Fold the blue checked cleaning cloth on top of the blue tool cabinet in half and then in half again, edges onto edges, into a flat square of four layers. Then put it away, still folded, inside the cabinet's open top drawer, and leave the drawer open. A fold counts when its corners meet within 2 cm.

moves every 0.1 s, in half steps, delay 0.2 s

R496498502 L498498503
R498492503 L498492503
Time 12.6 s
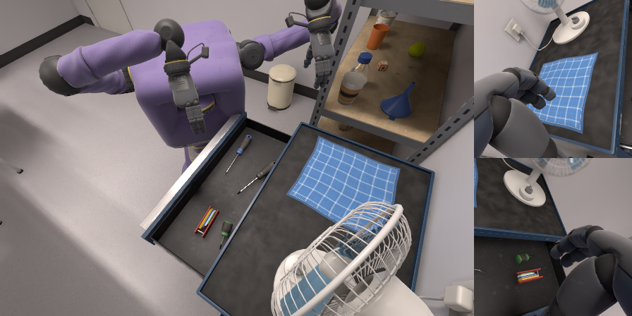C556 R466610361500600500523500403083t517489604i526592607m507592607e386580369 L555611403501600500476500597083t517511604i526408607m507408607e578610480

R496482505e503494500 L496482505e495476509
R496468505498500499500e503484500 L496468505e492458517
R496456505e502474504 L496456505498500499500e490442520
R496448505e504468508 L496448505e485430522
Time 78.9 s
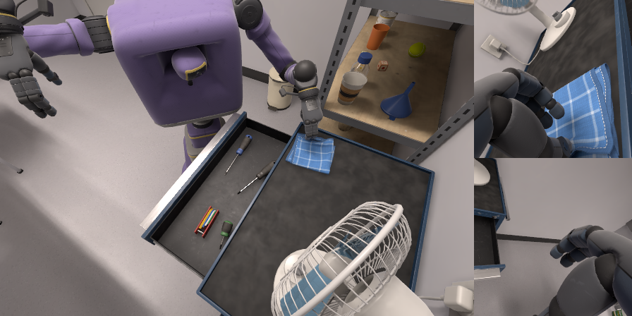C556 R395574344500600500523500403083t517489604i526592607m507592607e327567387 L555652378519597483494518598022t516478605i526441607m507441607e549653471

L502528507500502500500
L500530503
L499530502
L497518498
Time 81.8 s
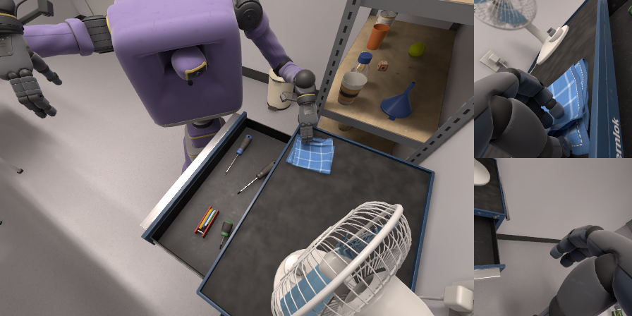C556 R395574344500600500523500403083t517489604i526592607m507592607e327567387 L554661379515594469502531595022t516478606i526441607m507441607e544656482

L523472503494494488500
L534484502492492481500t499500500
L539496503490490480500
L528508504491492485500
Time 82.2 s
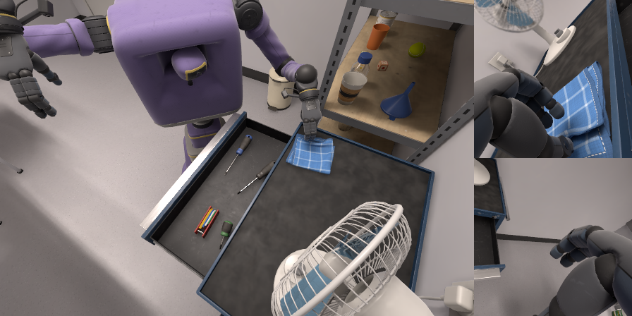C556 R395574344500600500523500403083t517489604i526592607m507592607e327567387 L557655379519593468501533594022t517479606i526441607m507441607e545655481

L515516504496496492500
L506522502
L502524501
L498520499
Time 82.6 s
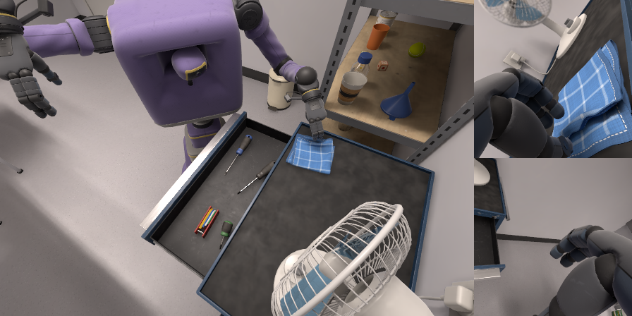C556 R395574344500600500523500403083t517489604i526592607m507592607e327567387 L563657379531588464500537593022t517478606i526441607m507441607e543656484

L495512496
L495504493
L495502491t501500500
L494502488
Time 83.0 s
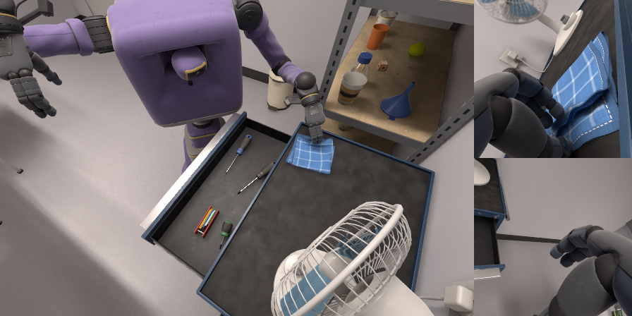C556 R395574344500600500523500403083t517489604i526592607m507592607e327567387 L563661379531588465500537593022t516478606i526441607m507441607e542657484

L494502488t502501500
Lt503501500
hold
hold
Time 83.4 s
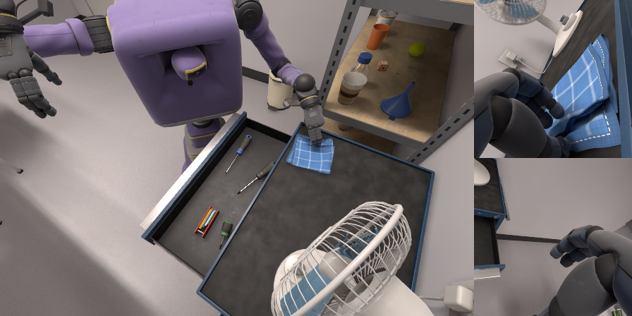C556 R395574344500600500523500403083t517489604i526592607m507592607e327567387 L562661376532588465500537593022t515478606i526441607m507441607e541658481

L499502504499500504500t502496500i500505500m500505500
L501502506498500506500
L499502507498500506500t501496500i500505500m500505500
L499502507499500507500t501497500i500505500m500505500
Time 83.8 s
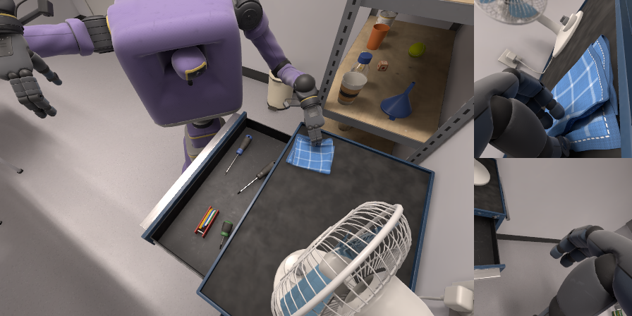C556 R395574344500600500523500403083t517489604i526592607m507592607e327567387 L562661376530588464500538593018t516476605i526443607m507443607e541658481

L499500507499500507500t501497501i500505500m500505500
L501500508499500507500
L501500508499500507500t501497501
L499500507499500507500t502491497i500508497m500505498
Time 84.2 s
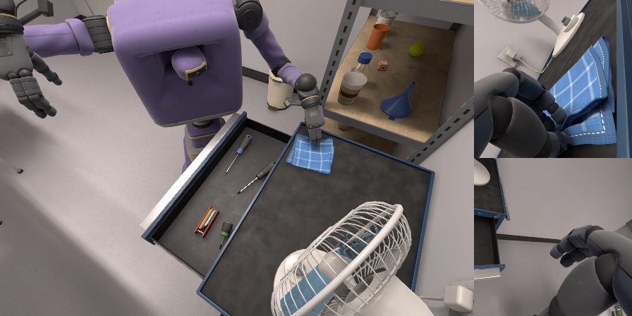C556 R395574344500600500523500403083t517489604i526592607m507592607e327567387 L562662377526589464498538592006t516471605i526449607m507449607e541657483

L501500506t503483493i500514494m500508497
L500498503t502490496i500510496m500506498
L498488496503500500500t501497499i500504499m500502500
L493476489507502501500t501500500i500502499m500501500
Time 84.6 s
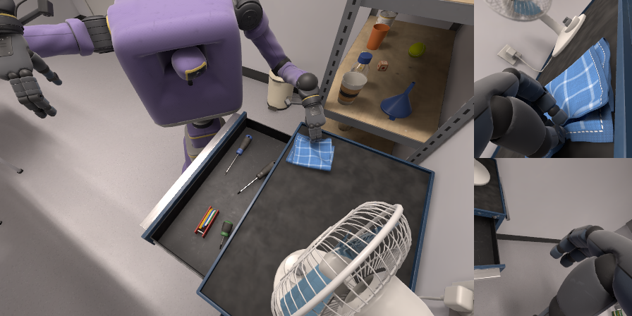C556 R395574344500600500523500403083t517489604i526592607m507592607e327567387 L562662378522590463497538592000t516464604i526454605m507454605e542657484

L491468485510502500500t501500500
L491466485510502500500t501501500i500501499
L491468485509502502500i500501500
L493474487507504501500m500500501
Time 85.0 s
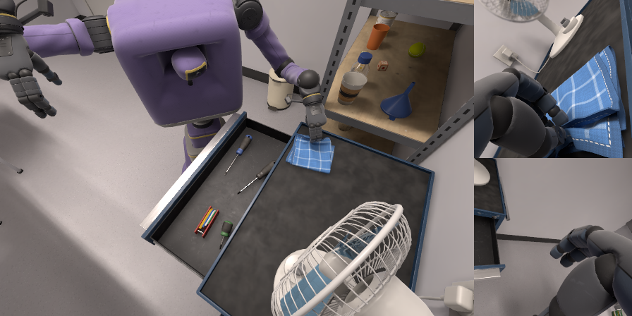C556 R395574344500600500523500403083t517489604i526592607m507592607e327567387 L561658376522592468497533594000t516465604i526454606m507454606e545656479

L498484493504502501500t501501500
Li500499500m500499500
Lt501501501m500499500
hold
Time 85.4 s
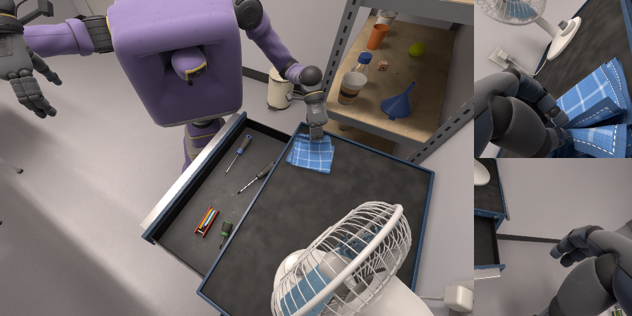C556 R395574344500600500523500403083t517489604i526592607m507592607e327567387 L559653373521594472499529596000t516467604i526454606m507454606e549653473

hold
L499498502t500501500
Li500497501m500497501
Lt500501500
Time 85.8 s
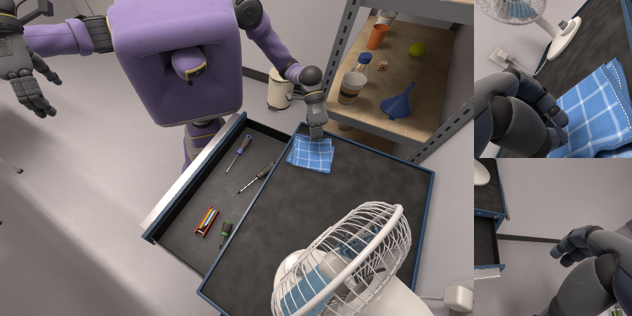C556 R395574344500600500523500403083t517489604i526592607m507592607e327567387 L559653373520594472499529596000t517468605i526453606m507453606e549653473

hold
L497492498
L494482485500498500500
L489470471500494500500
L485464460500494500500
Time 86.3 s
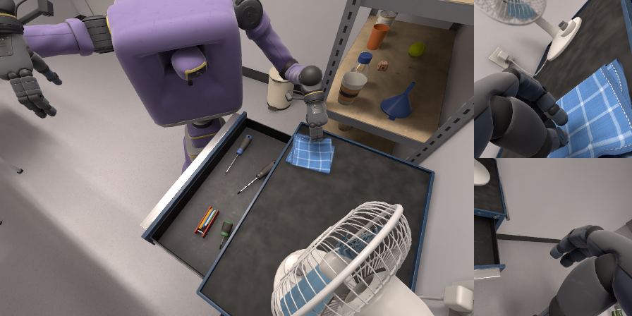C556 R395574344500600500523500403083t517489604i526592607m507592607e327567387 L559652371521594472498529596002t517469605i526451607m507451607e549653470

L483464454501494498500
L483468451506494499500
L480472448507496501500e490486419
L479478445509498502500
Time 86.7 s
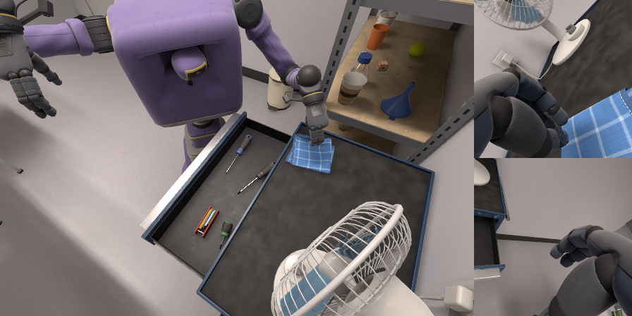C556 R395574344500600500523500403083t517489604i526592607m507592607e327567387 L555645361522594475494527596002t517469605i526451607m507451607e549651456

L481484450509498502500
L486490463507498501500
L492496481506498499500
L500500500
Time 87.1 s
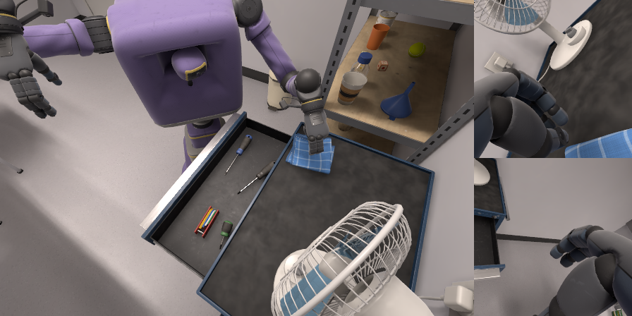C556 R395574343500600500523500403083t517489604i526592607m507592607e327567387 L551642351522596482492520598002t517469605i526451607m507451607e547648442

L506506518
L513510536
L514510547
L516512548
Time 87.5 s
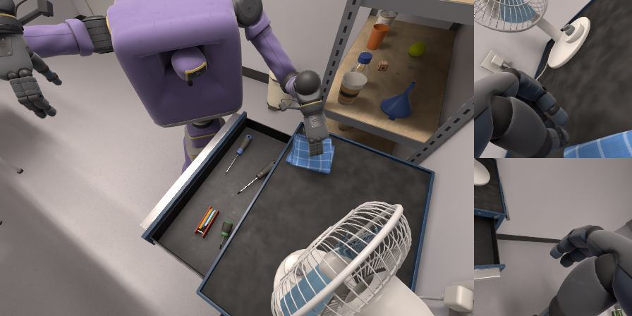C556 R395574344500600500523500403083t517489604i526592607m507592607e327567387 L552643352522596483491519598002t517469605i526451607m507451607e547648442

L515516542497502500500
L513518536494502501500
L511520531493502499500
L508520529491502498500
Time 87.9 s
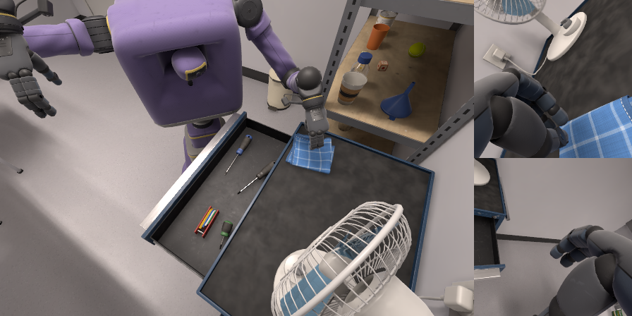C556 R395574344500600500523500403083t517489604i526592607m507592607e327567387 L555647361521596481492521598002t517469605i526451607m507451607e549650452

L509520527491502498500
L509520527493502499500
L507518523493500499500
L503508512496500499500
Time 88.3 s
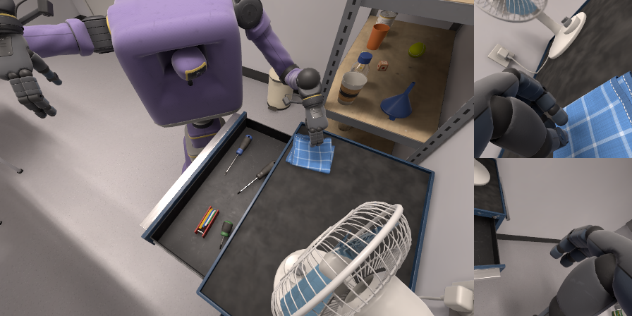C556 R395574344500600500523500403083t517489604i526592607m507592607e327567387 L558651367522594475494527596002t517469605i526451607m507451607e548653463

hold
hold
hold
L505498517497502495500t500510501i500490500m500490500
L511498529493502492500
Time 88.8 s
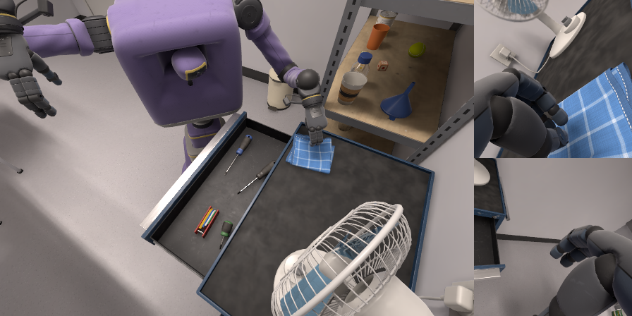C556 R395574344500600500523500403083t517489604i526592607m507592607e327567387 L558653369522594473494529596002t517469605i526451607m507451607e547654468

L511498534490502490500t500509500
L511500534490502490500
L509508530492502491500
L509514525493502492500
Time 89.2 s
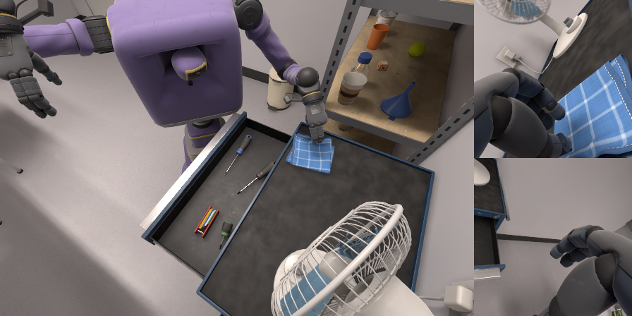C556 R395574344500600500523500403083t517489604i526592607m507592607e327567387 L560653374527591469497533594020t517477606i526442607m507442607e547655475

L505520517497502495500
L501522508
L500524503
L500522500
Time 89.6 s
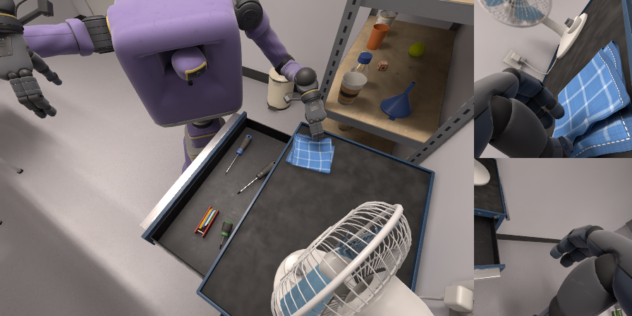C556 R395574344500600500523500403083t517489604i526592607m507592607e327567387 L562657378531588464500537593022t517479605i526441607m507441607e545655484

L497512495
L495502491
L493502489
L495502491t501495501i500506500m500506500
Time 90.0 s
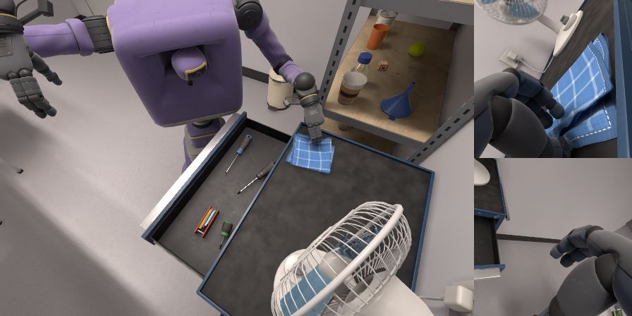C556 R395574344500600500523500403083t517489604i526592607m507592607e327567387 L562661378532588464500538593022t516478605i526441607m507441607e543656484

L497502498500500503500
L500502503499500504500t501495500i500506499m500506499
L502502507498500506500t501495500i500506500m500506500
L501502508499500507500t501495500i500506500m500506500
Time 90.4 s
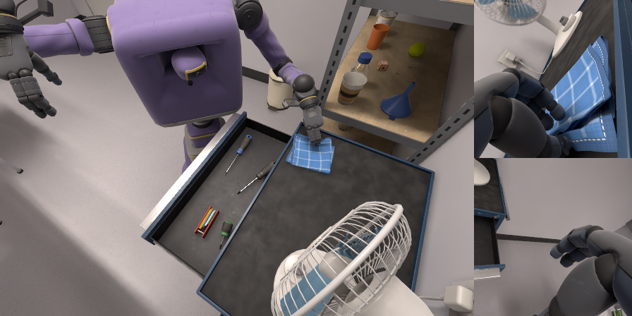C556 R395574344500600500523500403083t517489604i526592607m507592607e327567387 L561661376531588465500537593013t515474606i526446607m507446607e543656482

L501500508499500507500t501496500
L499500507499500507500t501495500i500506500m500506500
L499500507498500506500t501495500i500506500m500506500
L501500508498500506500t501495500i500506500m500506500
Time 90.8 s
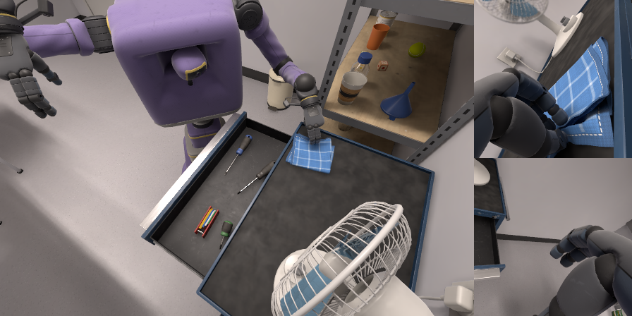C556 R395574344500600500523500403083t517489604i526592607m507592607e327567387 L561662377527589464498538593003t516469606i526451607m507451607e543656484

Lt501499500m500505499
L501502506500500503500t502486495i500511494m500508496
Lt504475489i500519489m500512494
L500500503t505467483i500523485m500515492
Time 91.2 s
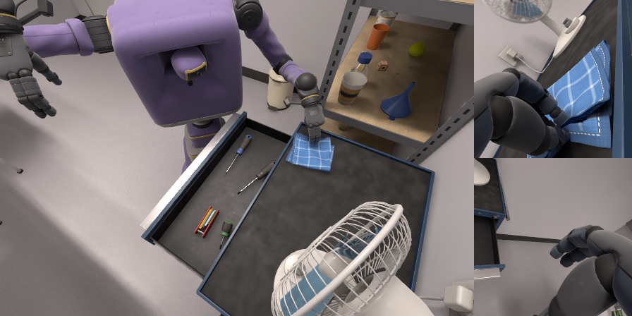C556 R395574344500600500523500403083t517489604i526592607m507592607e327567387 L561662378523590463497539592000t516468606i526454608m507454608e543656485

L497490495504498501500
L494480485507498501500
L492470478510498500500t505471486i500519488m500512494
L492466478510498500500t504478490i500515491m500509495
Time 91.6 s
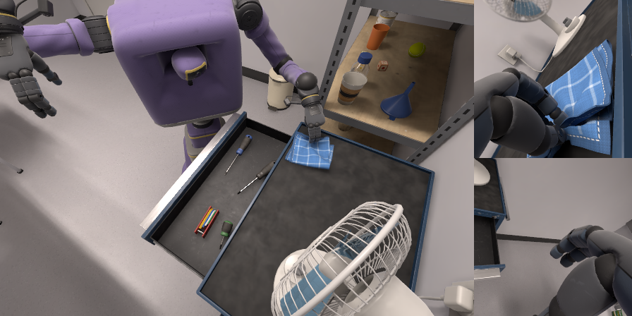C556 R395574344500600500523500403083t517489604i526592607m507592607e327567387 L561661377523591465496537593000t515466606i526456607m507456607e544656482

L492468481509498502500t503484494i500511494m500507497
L494474485509498502500
L496482492
hold
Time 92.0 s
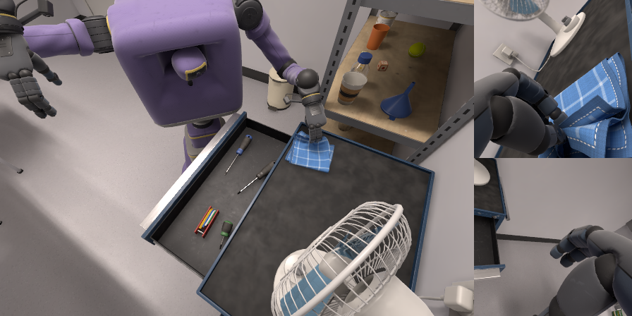C556 R395574344500600500523500403083t517489604i526592607m507592607e327567387 L559655373522593472494530595000t515465606i526457607m507457607e548654472

hold
L499498502
hold
hold
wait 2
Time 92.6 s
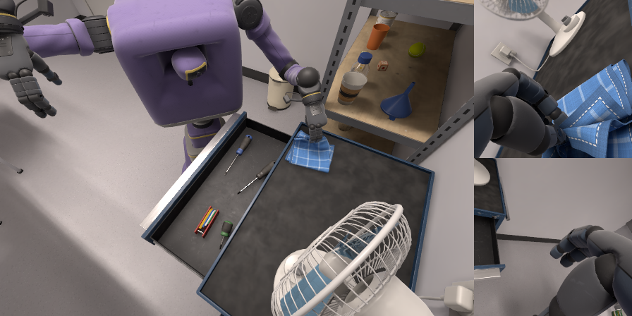C556 R395574344500600500523500403083t517489604i526592607m507592607e327567387 L559654372522594473494529596000t514465606i526457607m507457607e548654471

L495486491
L490474477
L486468466
L485466460
L483468454503500500500
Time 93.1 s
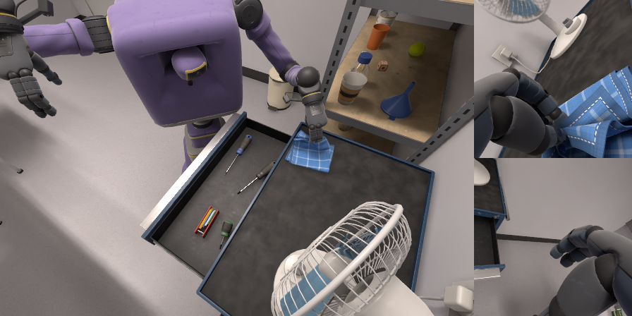C556 R395574344500600500523500403083t517489604i526592607m507592607e327567387 L558651369522594473494529596000t514465606i526457607m507457607e549653467

L482474452507498501500
L481480450510498500500
L483486451512498501500
L485490460509498502500
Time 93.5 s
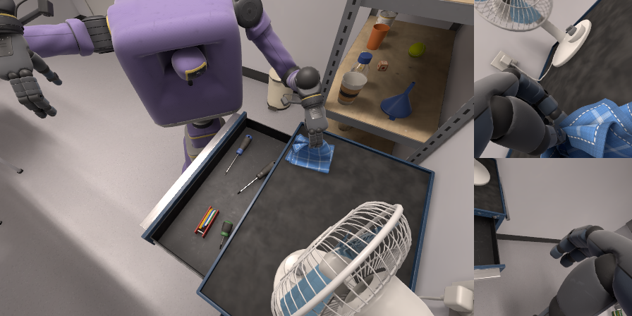C556 R395574344500600500523500403083t517489604i526592607m507592607e327567387 L554644358522595477493525597000t514465606i526457607m507457607e549649450

L490494474504498501500
L497500495
L504502514500500500500
L511506531e501510524
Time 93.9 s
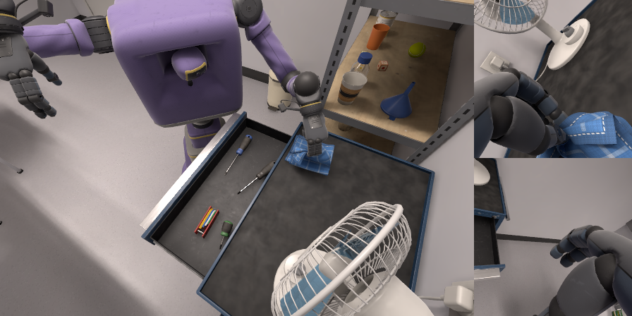C556 R395574344500600500523500403083t517489604i526592607m507592607e327567387 L551643350522596483492520598000t514465606i526457607m507457607e548647442

L515508542
L515512545
L513514541
L511516534496502499500
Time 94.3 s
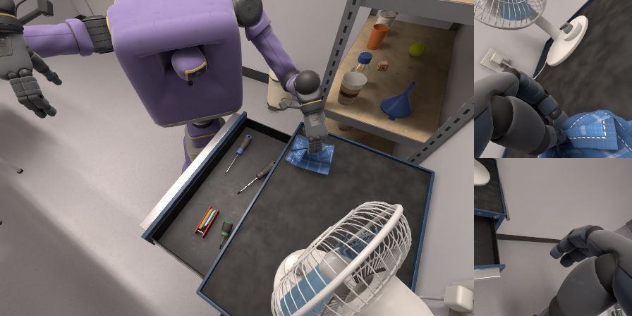C556 R395574344500600500523500403083t517489604i526592607m507592607e327567387 L553645355521596483492519598000t514465606i526457607m507457607e548649447

L511516529493502499500
L509518527493502499500
L507520526491502498500
L509520525491502498500
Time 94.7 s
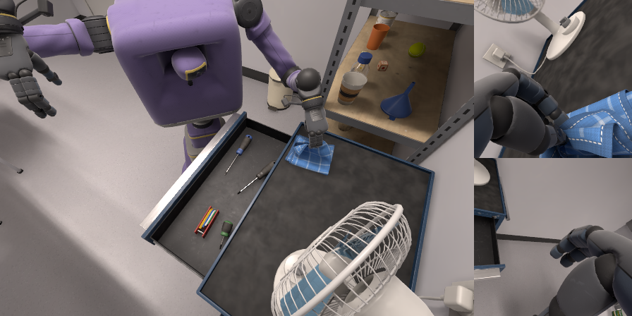C556 R395574344500600500523500403083t517489604i526592607m507592607e327567387 L556649363522596480492522597000t514465606i526457607m507457607e549651457

L508518522493502499500
L504510514
hold
hold
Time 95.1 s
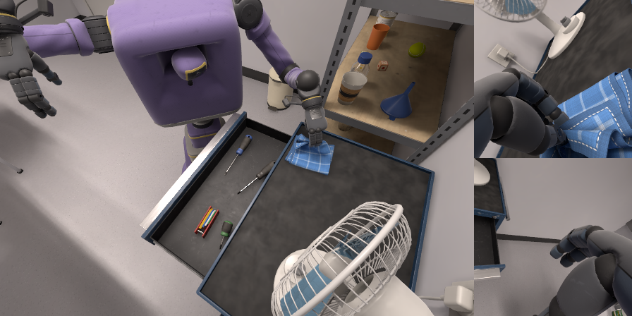C556 R395574344500600500523500403083t517489604i526592607m507592607e327567387 L558653367522594474494528596000t514465606i526457607m507457607e548654466

hold
hold
L499498504
hold
L502500507
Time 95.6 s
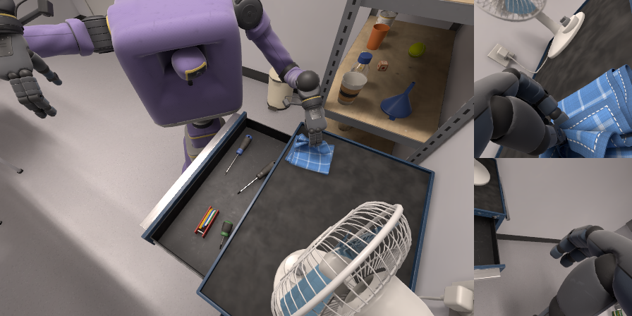C556 R395574344500600500523500403083t517489604i526592607m507592607e327567387 L558654368522594474494528596000t514465606i526457607m507457607e548654467

L506506515
L507512521
L507516521503498500500
L506516518507498501500
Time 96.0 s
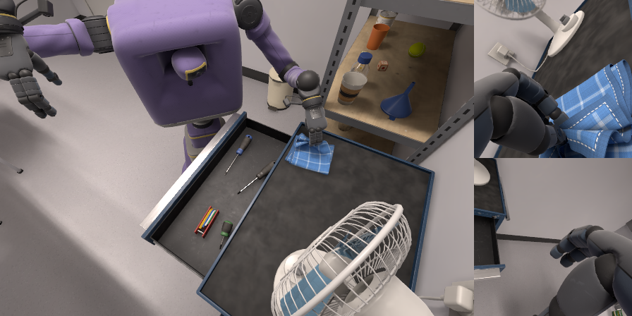C556 R395574344500600500523500403083t517489604i526592607m507592607e327567387 L559655370522594474494528596000t514465606i526457607m507457607e548654469

L504514514512498501500
L504510511510498503500t504486495i500509495m500505497
L502504507504498501500t503494497i500502497m500499498
Lt502505500i500492499m500492500
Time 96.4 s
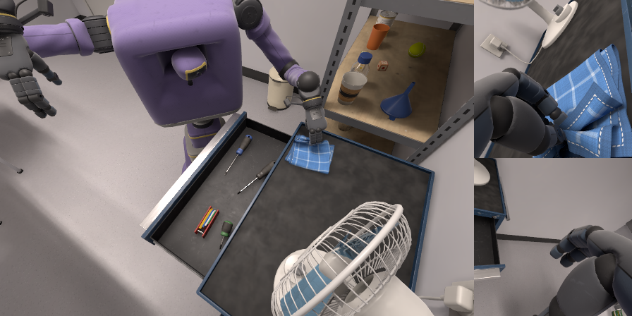C556 R395574344500600500523500403083t517489604i526592607m507592607e327567387 L560659373521596480492522597000t514465606i526457607m507457607e549654472

Lt502509500i500489500m500492500
L499496502t503511501i500489500m500491500
Lt501507500i500493500
Li500497500
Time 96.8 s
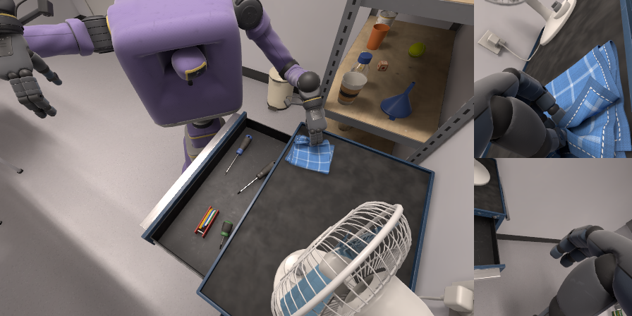C556 R395574344500600500523500403083t517489604i526592607m507592607e327567387 L560660374522596481492521597006t516470605i526449607m507449607e548654472

Lt500501500
Lt500499500
Lt500499500
L500496503
L501490508
L501480511502496501500
L501470506505490504500
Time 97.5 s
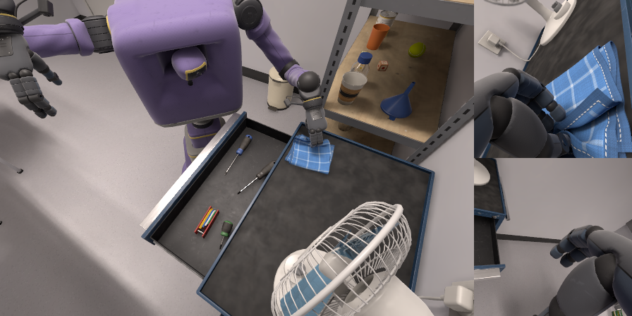C556 R395574344500600500523500403083t517489604i526592607m507592607e327567387 L560659374522596481492521597014t517475605i526445606m507445606e549653472

L500460500508482506500
L497454498512478507500
L497452498512478507500
L498460499511482506500
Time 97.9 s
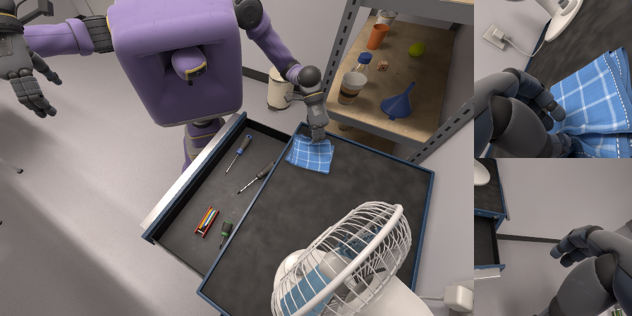C556 R395574344500600500523500403083t517489604i526592607m507592607e327567387 L560653374520597487482517597014t517474605i526445606m507445606e551652465

L499472502506486505500
L499486502
hold
hold
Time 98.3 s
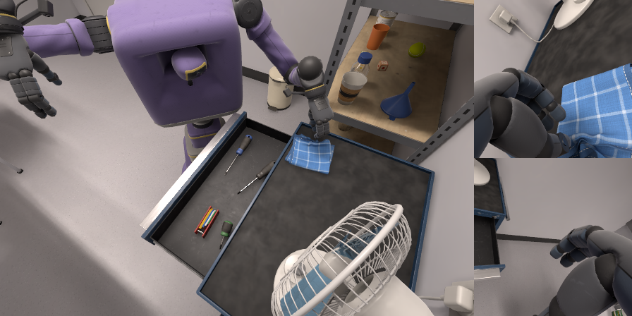C556 R395574344500600500523500403083t517489604i526592607m507592607e327567387 L560645374517598496470509595014t517474605i526445606m507445606e552649457

hold
hold
L494510488500500503500
L488524473t500497499i500503499m500501499
L485534468502500504500t500501500i500501500m500501500
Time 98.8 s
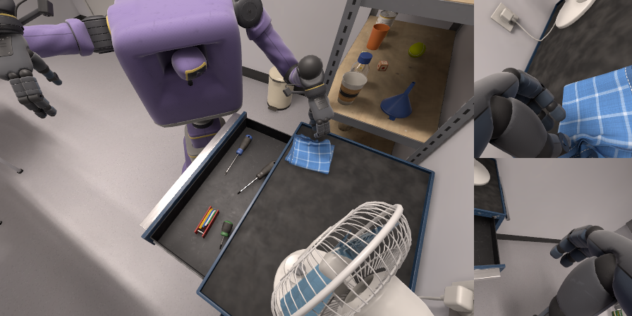C556 R395574344500600500523500403083t517489604i526592607m507592607e327567387 L560646374517599496470509595014t517474605i526445606m507445606e552649457

L485538470t500497499i500502499
L491542483500500503500t500494499i500504499m500502500
L497542498t501489497i500507497m500504499
L496530512t501489497i500508497
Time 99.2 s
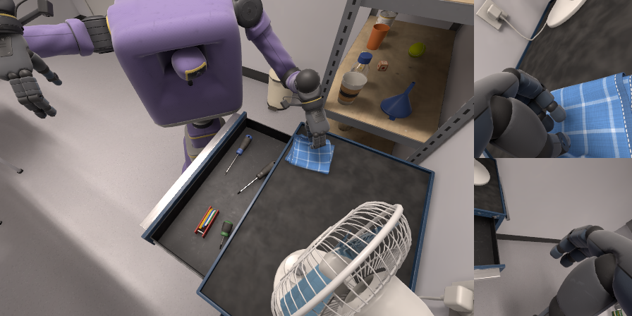C556 R395574343500600500523500403083t517489604i526592607m507592607e327567387 L557654367514599497470507595011t517473605i526446606m507446606e549651454

L491516524t500505502i500498501m500498501
L489504530
L489500530
L490498533
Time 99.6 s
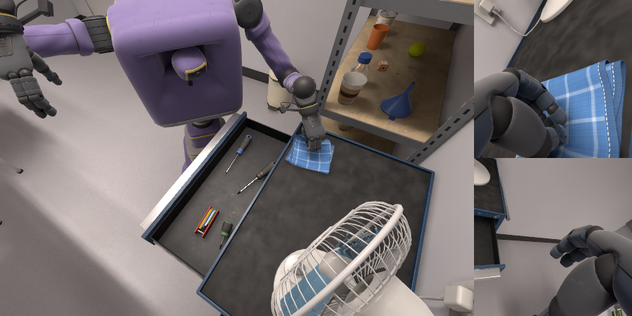C556 R395574344500600500523500403083t517489604i526592607m507592607e327567387 L555660370513599497469507595006t517469605i526448606m507448606e546654460

L490496533
L488498531
L488498531
L491498531
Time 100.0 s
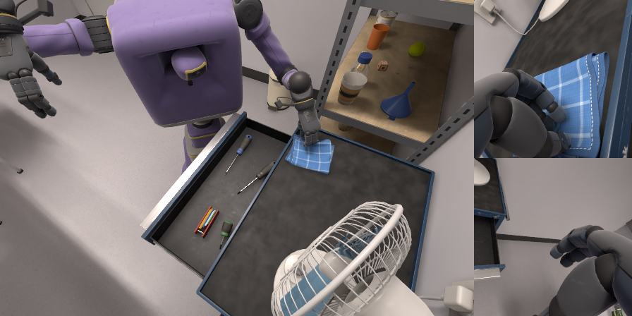C556 R395574344500600500523500403083t517489604i526592607m507592607e327567387 L553660376514599497469507595011t517473606i526447606m507447606e546655464

L492498527
L494494518
L497486508
L502472501
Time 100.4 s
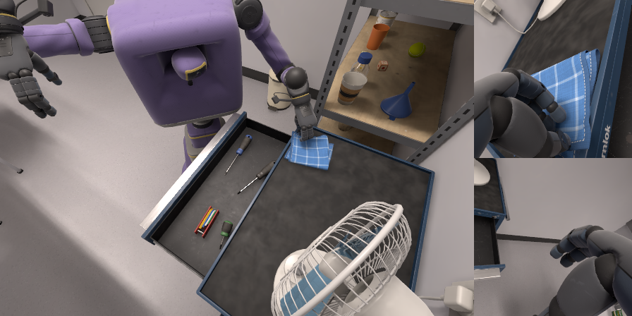C556 R395574344500600500523500403083t517489604i526592607m507592607e327567387 L551660382514599497469508595011t517473606i526447607m507447607e546656470

L503458500
L514450496
L526450493
L530454491
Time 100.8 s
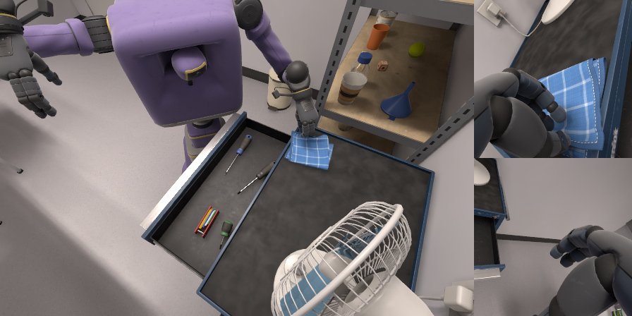C556 R395574344500600500523500403083t517489604i526592607m507592607e327567387 L552653382513599497469507595011t517473606i526447607m507447607e547654467

L526462493
L515478497
hold
hold
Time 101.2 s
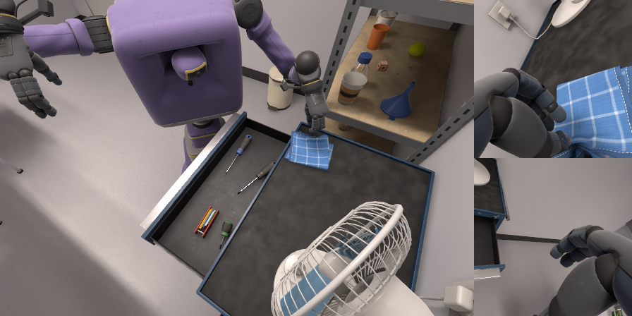C556 R395574344500600500523500403083t517489604i526592607m507592607e327567387 L558645379513599497469507595011t517473606i526447607m507447607e552650461

hold
hold
L500502503494504495500t500505500i500495500m500495500
L502508504489510491500t500506500i500494500m500494500
L502514507483514489500
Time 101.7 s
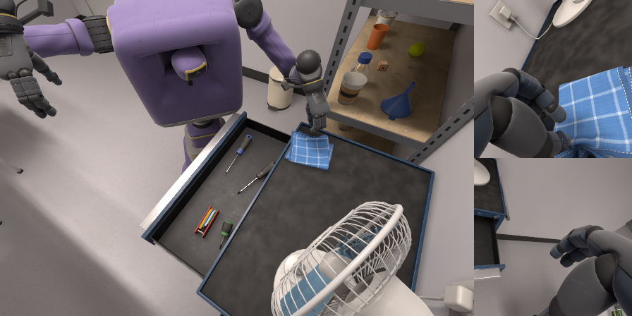C556 R395574344500600500523500403083t517489604i526592607m507592607e327567387 L558645379514599496470508595011t517473606i526446607m507446607e552649461

L504516508480518487500i500497500m500497500
L504518508477520484500
L502518507477520484500
L502516507480516487500t500501500
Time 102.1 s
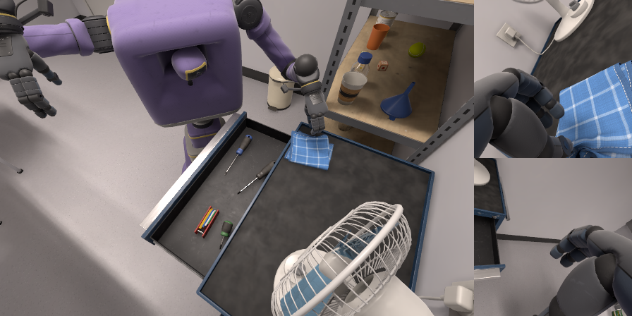C556 R395574344500600500523500403083t517489604i526592607m507592607e327567387 L559648380522596481482523596023t517479606i526440607m507440607e551652470

L503516505483512489500
L502520504
L500524503497502498500
L500526503
